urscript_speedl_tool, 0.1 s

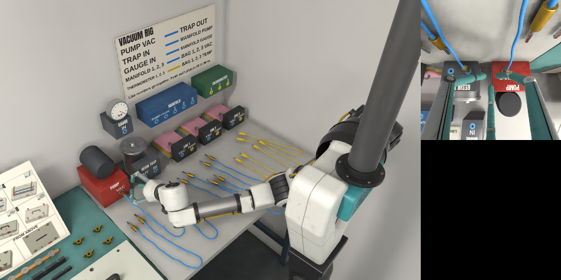R -289 1034 960, -60 51 62, -80 -43 -42, 27, tips 0 -20 199, 17 10 199, -17 10 199. Base. Camera 1101, 0 64 77, 100 0 0

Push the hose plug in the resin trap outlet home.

speedl(in_tool([-0.063, -0.123, -0.010, -0.04, -0.05, 0.00]), a=5)
rq_move(216)
set_thumb([0.000, 0.000, 0.000])
set_index([0.000, 0.000, 0.000])
set_middle([0.000, 0.000, 0.000])
set_base([0.000, 0.000, 0.00])
